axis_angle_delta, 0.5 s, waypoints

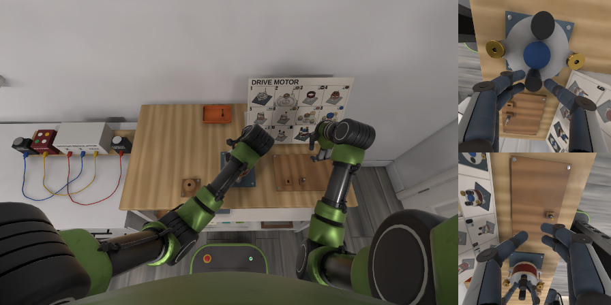R 477 -314 1041, 0 0 -100, -98 -22 0, 20, tips 0 -19 145, 12 18 146, -12 18 147. L 490 -77 994, -1 0 -100, 100 6 -1, 30, tips 0 24 145, 12 -23 147, -12 -23 147. Base. Head 0 62. Camera 98 -1 1755, 47 0 -88, 0 -100 0

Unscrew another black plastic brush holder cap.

right position: 0.0 0.0 0.0; gripper: 2.0; thumb: 0.0 0.0 0.0; index: 0.0 0.0 0.0; middle: 0.0 0.1 0.0
left position: 0.0 -0.1 -0.1; rotation: -0.02 0.01 -1.00 20.9; gripper: 3.0; thumb: 0.0 0.0 0.0; index: 0.0 0.0 0.0; middle: 0.0 0.0 0.0
base: 0.0 0.0 0.0
